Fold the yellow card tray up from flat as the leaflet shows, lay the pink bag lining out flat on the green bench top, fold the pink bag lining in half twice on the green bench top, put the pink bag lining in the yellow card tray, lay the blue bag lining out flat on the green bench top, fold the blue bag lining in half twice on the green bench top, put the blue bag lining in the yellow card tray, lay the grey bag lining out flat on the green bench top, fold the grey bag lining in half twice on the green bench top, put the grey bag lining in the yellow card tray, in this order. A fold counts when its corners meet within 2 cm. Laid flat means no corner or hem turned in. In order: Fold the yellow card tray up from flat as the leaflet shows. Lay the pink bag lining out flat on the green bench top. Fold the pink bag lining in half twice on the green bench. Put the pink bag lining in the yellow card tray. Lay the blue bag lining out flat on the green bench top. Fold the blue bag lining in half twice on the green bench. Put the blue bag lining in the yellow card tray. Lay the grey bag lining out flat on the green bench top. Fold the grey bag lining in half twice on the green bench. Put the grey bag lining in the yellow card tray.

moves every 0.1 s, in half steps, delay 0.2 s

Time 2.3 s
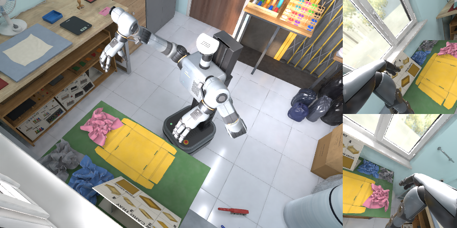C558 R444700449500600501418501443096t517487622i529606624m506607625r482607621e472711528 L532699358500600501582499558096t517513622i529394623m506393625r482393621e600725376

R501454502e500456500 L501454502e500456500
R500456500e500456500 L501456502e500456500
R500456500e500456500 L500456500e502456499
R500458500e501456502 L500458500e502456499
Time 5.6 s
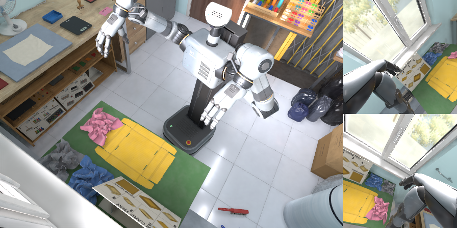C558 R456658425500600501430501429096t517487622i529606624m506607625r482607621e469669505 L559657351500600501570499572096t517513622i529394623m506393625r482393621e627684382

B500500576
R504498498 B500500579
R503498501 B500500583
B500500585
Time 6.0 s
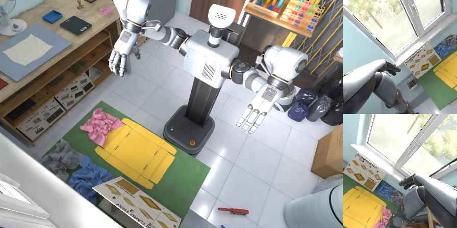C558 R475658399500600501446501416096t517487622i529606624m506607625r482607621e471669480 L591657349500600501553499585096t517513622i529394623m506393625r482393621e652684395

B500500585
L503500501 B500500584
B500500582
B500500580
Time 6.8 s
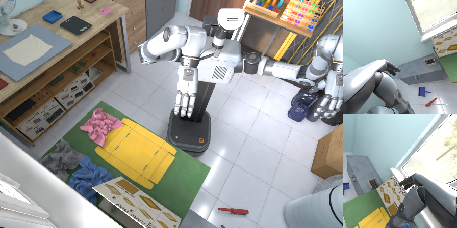C558 R535658361500600501492501400096t517487622i529606623m506607625r482607621e493669430 L661657371500600501508499600096t517513622i529394623m506393625r482393621e694684439

B500500553
R496500500 B500500546
B500500538
L497500499 B500500529
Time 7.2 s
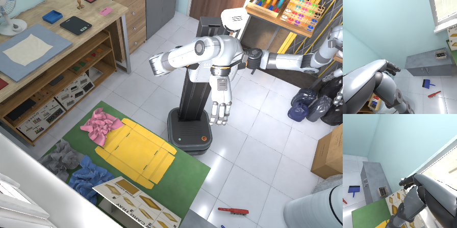C558 R561658355499600501509501400096t517487622i529606624m506607625r482607621e506669417 L683657386500600501490499600096t517513622i529394623m506393625r482393621e702684458

L496500497 B500500521
R496500502 B500500512
R496500500 L496498497 B503500504
B513500500
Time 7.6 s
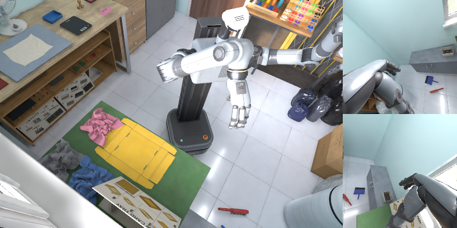C558 R573658354499600501517501402096t517487622i529606623m506607625r482607621e512669411 L692657395500600501482499598096t517513622i529394623m506393625r482393621e705684466

B528500499
B541500499
L505508482 B547500499
B545500499
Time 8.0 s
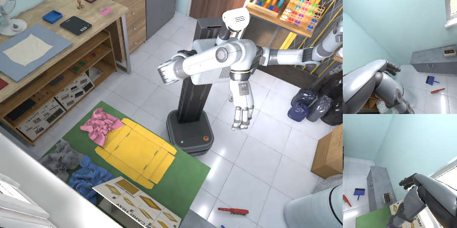C558 R573656348500600500518500402096t517487622i529606624m506607625r482607621e514669401 L693656389500600500482500598096t517513622i529394623m506393625r482393621e707683455

B536500500
B521500500
B507500497
B500500489
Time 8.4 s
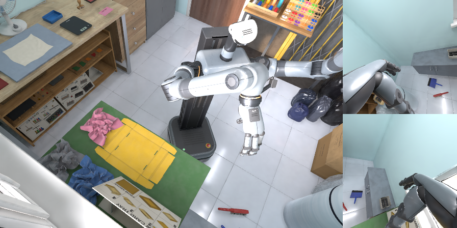C558 R578659326499600502518502402096t517487622i529606623m506607625r482607621e517669386 L697658367499600502482498598096t517513622i529394623m506393625r482393621e710683440

B498500478
R494496505 B499500464
L496506482 B500500452
B500500443
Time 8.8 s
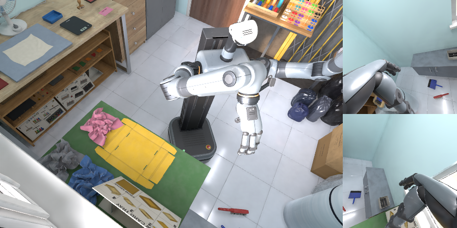C558 R571656331500600500514500401096t517487622i529606623m506607625r482607621e512669391 L692656368500600500486500599096t517513622i529394623m506393625r482393621e707683434

B500500435
R495496509 L495494509 B500500429
B500500424
B500500422
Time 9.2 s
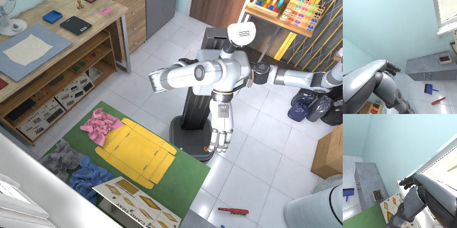C558 R545658333500600501496501400096t517487622i529606623m506607625r482607621e497669406 L671658347500600501503499600096t517513622i529394623m506393625r482393621e697683411

B500500420
B500500420
B500500423
B500500429
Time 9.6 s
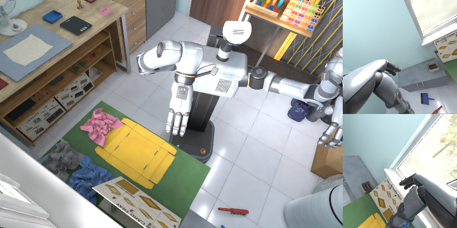C558 R514658348500600501473501404096t517487622i529606623m506607625r482607621e483669430 L639657333500600501526499596096t517513622i529394623m506393625r482393621e679683388

B500500435
B500500443
B500500453
B500500464
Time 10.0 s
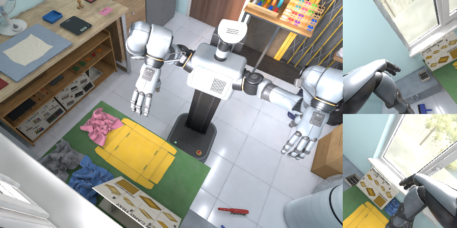C558 R488657366500600501454501411096t517487622i529606623m506607625r482607621e476669451 L608657326500600501546499589096t517513622i529394623m506393625r482393621e660683372

R504500498 L504500498 B500500476
L506500499 B500500488
R505498497 L507500501
hold
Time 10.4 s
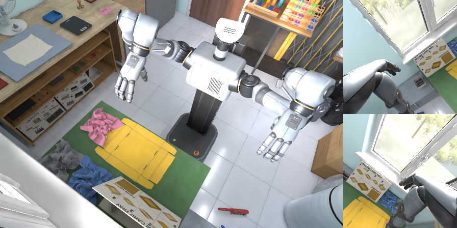C558 R478658376500600501445501416096t517487622i529606623m506607625r482607621e474669460 L593657324500600501554499584096t517513622i529394623m506393625r482393621e651683366

R504500498
hold
hold
hold
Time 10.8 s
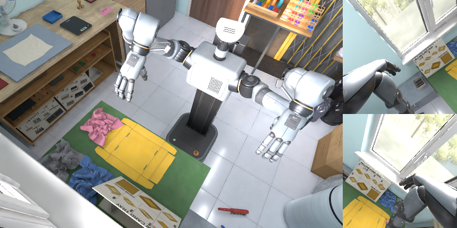C558 R479658376500600501445501416096t517487622i529606623m506607625r482607621e474669460 L594657324500600501554499584096t517513622i529394623m506393625r482393621e652684367

hold
hold
hold
R503502496499498498500
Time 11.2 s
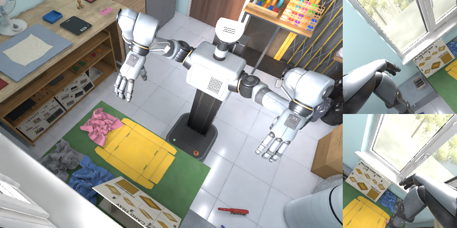C558 R479658376500600501445501416096t517487622i529606623m506607625r482607621e474669460 L594657324500600501554499584096t517513622i529394623m506393625r482393621e652684367

R507504492496496497500
R514508487493492495500
R523512480490488489500
R532516474488484484500e488520499
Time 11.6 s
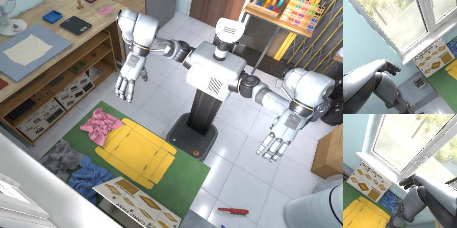C558 R480658374502600499447500415096t517487622i529606623m506607625r482607621e474670459 L594657324500600501554499584096t517513622i529394623m506393625r482393621e652684367

R542518468483480479500e486524503
R551518468480478472500e481532502
R561516470477476467500e479540502
R567510474475476459500e478544504
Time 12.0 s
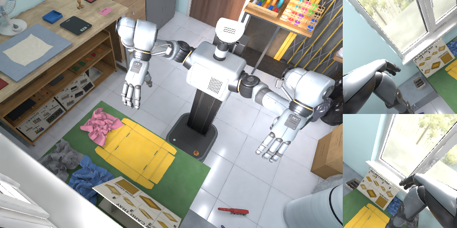C558 R488662368515598490459497409096t517487622i529606623m506607625r482607621e471676459 L594657324500600501554499584096t517513622i529394623m506393625r482393621e652684367

R573502480474476451500e477548507
R575490490474476442500e477556507
R576476501474478433500e476562510
R565462511474480424500e476566514
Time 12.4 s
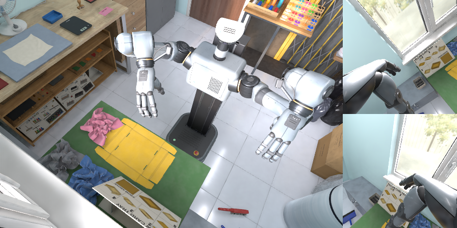C558 R504663362547585478473490404096t517487622i529606623m506607625r482607621e466686460 L594657324500600501554499584096t517513622i529394623m506393625r482393621e652684367

R551446522479482415500e477570520
R529430533484484403500e480568523
R506414539492486393500e484564526
R478400542505486382500e488560521
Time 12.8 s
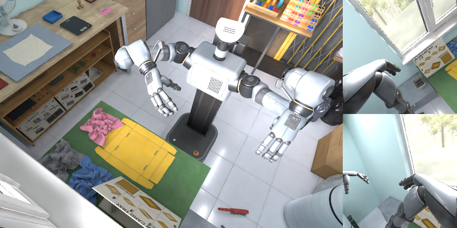C558 R519652365588542476480487403096t517487622i529606623m506607625r482607621e462699464 L594657324500600501554499584096t517513622i529394623m506393625r482393621e652683367

R451392542518482373500e490552520
R427396538529474368500e494544516
R407412528539466365500e496538511
R389434514544458363500e498536510
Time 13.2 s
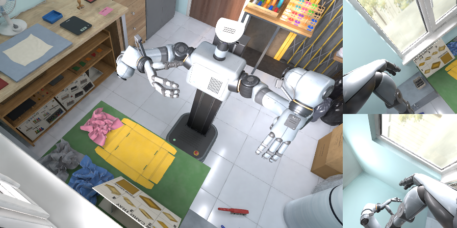C558 R510625375586450486492513401096t517487622i529606623m506607625r482607621e460709468 L594657324500600501554499584096t517513622i529394623m506393625r482393621e652684367

R381468498547454364500e499536512
R378502482552450365500
R387536468553448367500
R403566460555448371500
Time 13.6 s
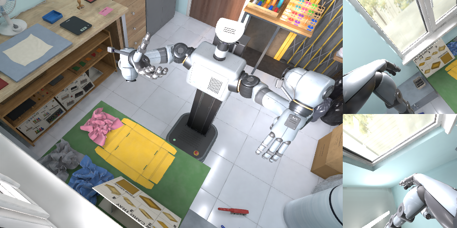C558 R486614376522405479540529413096t517487622i529606623m506607625r482607621e459716472 L594657324500600501554499584096t517513622i529394623m506393625r482393621e652683367

R425594452556448373500
R448620448559452378500e503534514
R473652444563458387500e503536516
R493690444570466397500e503534521
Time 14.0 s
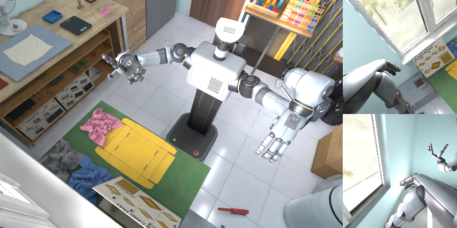C558 R465631366456435438583497445096t517487622i529606623m506607625r482607621e459723474 L594657324500600501554499584096t517513622i529394623m506393625r482393621e652683367

R509726449578472409500e503532525
R524754466584478421500e504532531
R538776491590484429500e504530536
R545776520592486437500e505528538
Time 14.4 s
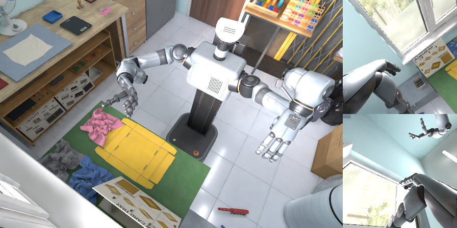C558 R464677353454513412579461453096t517487622i529606623m506607625r482607621e460731480 L594657324500600501554499584096t517513622i529394623m506393625r482393621e652683367

R544768554590490443500e507528541
R525750583587498446500
R488714599578510455500
R451668600565520468500
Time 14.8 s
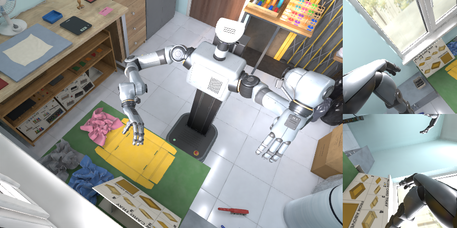C558 R474738361483579442566465433096t517487622i529606623m506607625r482607621e462737489 L594657324500600501554499584096t517513622i529394623m506393625r482393621e652684367

R426628594552526479500
R417598585540528487500e505498542
R422574573530528492500e506500535
R436552560523522498500
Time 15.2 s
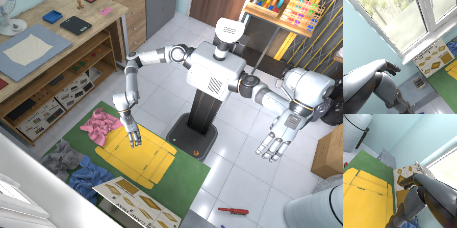C558 R463773383498599483547486413096t517487622i529606623m506607625r482607621e463738500 L594657324500600501554499584096t517513622i529394623m506393625r482393621e652684367

R449536547517516498500
R469522528511510499500
R485510514505506502500
hold
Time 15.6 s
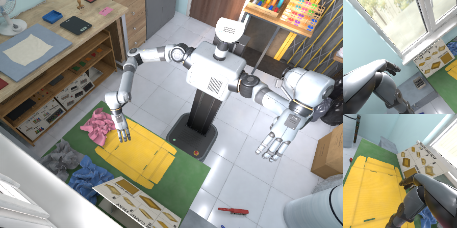C558 R451784396501600499534498406096t517487622i529606623m506607625r482607621e464737505 L594657324500600501554499584096t517513622i529394623m506393625r482393621e652683367

hold
hold
hold
hold
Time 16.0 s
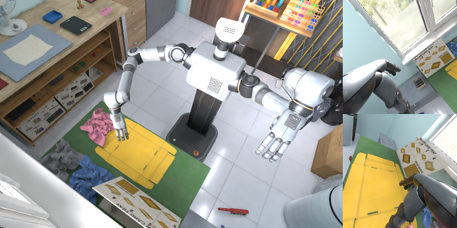C558 R450785397500600500532500405096t517487622i529606623m506607625r482607621e464736505 L594657324500600501554499584096t517513622i529394623m506393625r482393621e652683367

L488506497500502500500
L461522488500506500500
L424544477499512498500
L386570471499518498500
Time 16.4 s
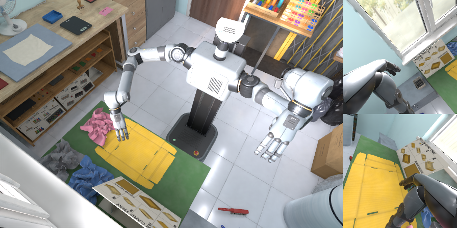C558 R450784397500600500532500405096t517487622i529606623m506607625r482607621e464736505 L590659323500600501556499583096t517513622i529394623m506393625r482393621e651684366

L355598471499524498500
L329628478499530498500e429562463
L313662495499538498500e418584464
L304696518500544500500
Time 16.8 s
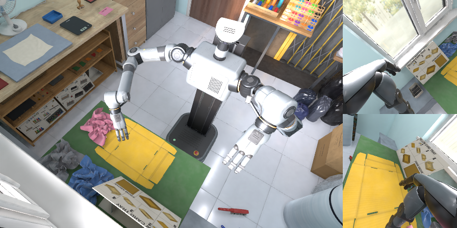C558 R450785397500600500532500405096t517487622i529606623m506607625r482607621e464737505 L561679318502600500569498572096t517513622i529394623m506393625r482393621e638693359

L306722545500550500500
L321738576503554501500
L342746606503558501500
L373740627502558504500
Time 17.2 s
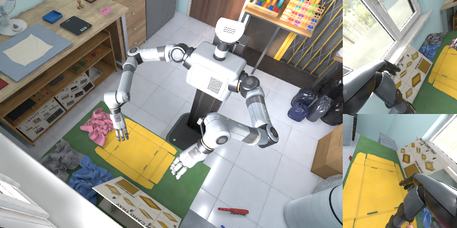C558 R450785397500600500532500405096t517487622i529606623m506607625r482607621e464736505 L521725327504600501590496544096t517513622i529394623m506393625r482393621e620715355

L402726641500556504500
L434694639500552504500
L458648620501542506500
L479596584501528506500
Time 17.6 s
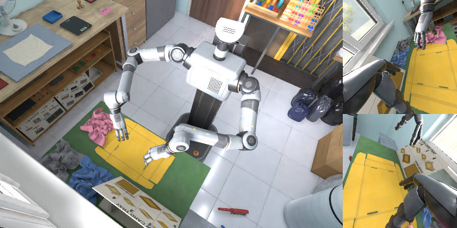C558 R450785397500600500532500405096t517487622i529606623m506607625r482607621e464736505 L499772355503600500600497504096t517513622i529394623m506393625r482393621e610738362

L491546542
L500514513499504503500
hold
L502500499500500500500
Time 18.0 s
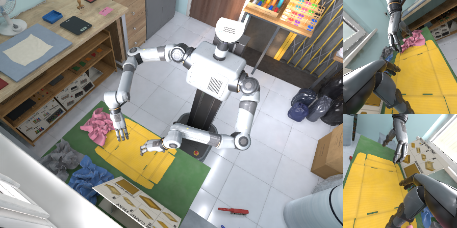C558 R450785397500600500532500405096t517487622i529606623m506607625r482607621e464736505 L496785367500600500600500491096t517513622i529394623m506393625r482393621e609745365

hold
Lm500501500
Lm500515500r501508501
Lm500547486r503537497
Li500501500m500556466r505563472
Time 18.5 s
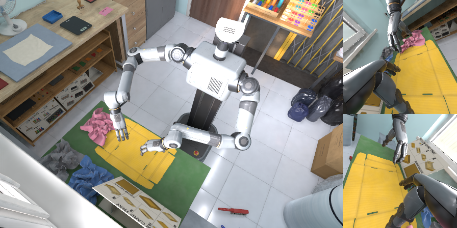C558 R450785397500600500532500405096t517487622i529606623m506607625r482607621e464736505 L496785367500600500600500491096t517513622i529394623m506401625r482397622e610745365

Lm500545454r504557453
Lm500520463r502530451
Lr500507470
Lr500499489
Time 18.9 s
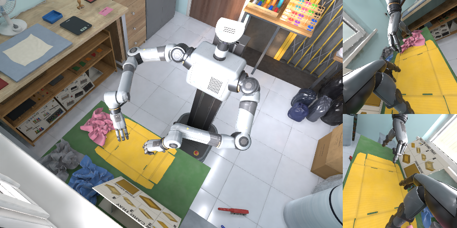C558 R450785397500600500532500405096t517487622i529606623m506607625r482607621e464736505 L496785367500600500600500491071t517513622i529395624m506455581r487460579e610745365

Lr500500496
Rm500499500
Rm500485500r501492501
Rm500453486r503463497
Ri500499500m500444466r505437472
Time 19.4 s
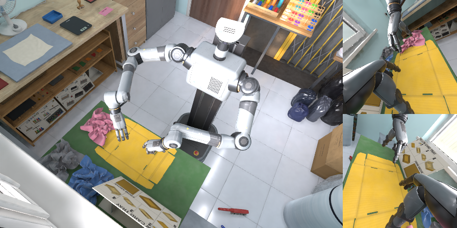C558 R450785397500600500532500405096t517487622i529606623m506606625r482607621e464736505 L496785367500600500600500491071t517513622i529395623m506456575r487460567e610745365

Rm500455454r504445451
Rm500480463r502470454
Rr500493473
hold
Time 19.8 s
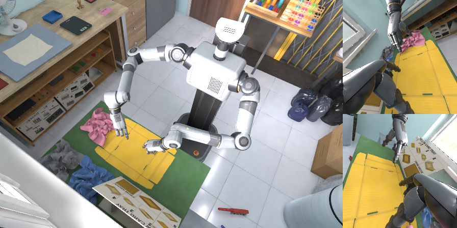C558 R450785397500600500532500405072t517487622i529605624m506547587r487542586e464736505 L496785367500600500600500491071t517513622i529395623m506456575r487460567e610745365

Rr500500494
R505518496500498500500 L494518501500502500500
R509552487502496499500 L482552504499504498500
R511578481502494499500 L474578506501506497500
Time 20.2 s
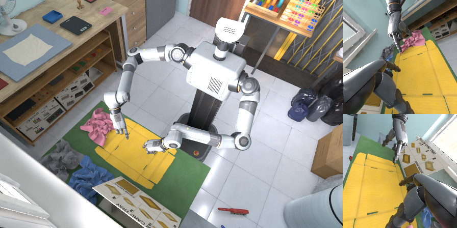C558 R450785397500600500532500405071t517487622i529605624m506544575r487540569e464737504 L496785367500600500600500491071t517513622i529395623m506456575r487460567e609745366

R512586479502494499500 L470586508501506497500
R510586484501496502500 L477586507499506498500
R509584491 L487584506
R505572497 L497574504
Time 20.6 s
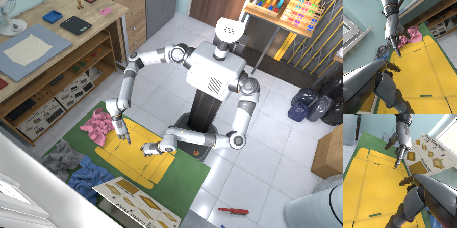C558 R453801393500600502536501407071t517487622i529605624m506544575r487540567e466745499 L491801368502600500599498487071t517513622i529395623m506456575r487460567e602750370

R502554499 L498554501
R500532500 L500532500
L500514500500500500500
hold
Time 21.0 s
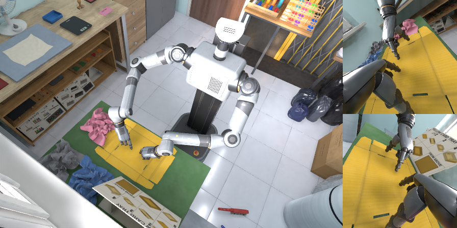C558 R453814392500600501537501407071t517487622i529605623m506544575r487540567e469750496 L490815369502600500599498486071t517513622i529395623m506456575r487460567e600753374

hold
R528510484 L528508484
R554510469 L556508468
R572512461504498500500 L571506459
